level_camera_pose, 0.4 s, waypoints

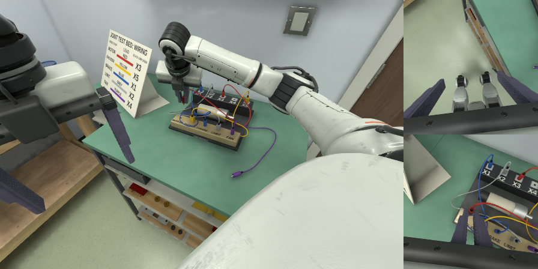R -68 351 557, -3 89 46, 99 9 -11, 13. L -188 245 156, 0 100 0, 76 0 65, 128. Base. Head -40 44. Camera 489, 0 69 72, 100 0 0
R483588389497589546599509489013 L453561289500600500576500565128 B500500500 E500500

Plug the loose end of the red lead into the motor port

R478600388507582557599500487000
